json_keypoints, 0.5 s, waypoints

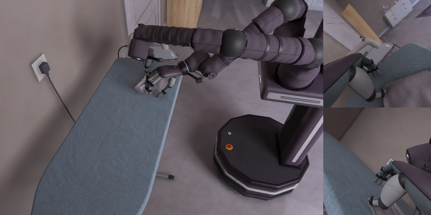R 650 344 913, 51 33 -80, 67 43 60, 36, tips 16 16 139, 21 67 140, 4 67 141, -12 69 136, -28 71 121. L 731 154 900, 8 -20 -98, -3 98 -21, 36, tips 15 -16 140, 20 -67 141, 4 -68 141, -13 -68 136, -27 -71 120. Camera 437 1115 1622, 16 -69 -71, -97 -22 -1
{"right": {"points": [589.3, 305.1, 1009.2, 631.0, 332.0, 896.4, 668.8, 356.4, 930.2], "thumb": [15.6, 15.9, 139.4], "index": [21.1, 67.2, 140.5], "middle": [3.8, 67.2, 140.5], "ring": [-12.0, 68.6, 136.1], "little": [-27.6, 70.6, 120.7]}, "left": {"points": [720.4, 178.3, 1017.2, 729.7, 181.5, 894.4, 731.5, 126.7, 905.9], "thumb": [15.1, -16.4, 139.5], "index": [20.5, -67.4, 141.0], "middle": [4.2, -67.5, 140.7], "ring": [-12.7, -68.5, 135.6], "little": [-27.1, -70.7, 120.3]}}

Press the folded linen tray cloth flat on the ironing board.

{"right": {"points": [582.3, 296.0, 1031.7, 624.1, 322.8, 918.9, 661.7, 347.1, 952.6], "thumb": [14.6, 16.3, 139.4], "index": [21.1, 67.3, 140.5], "middle": [3.9, 67.4, 140.3], "ring": [-12.1, 68.6, 136.2], "little": [-27.5, 70.7, 120.8]}, "left": {"points": [720.1, 178.9, 1013.4, 729.0, 181.8, 890.5, 730.9, 126.3, 902.4], "thumb": [15.4, -15.6, 139.9], "index": [20.4, -67.2, 141.0], "middle": [4.2, -67.9, 140.6], "ring": [-12.6, -68.7, 135.6], "little": [-27.1, -70.9, 120.3]}}
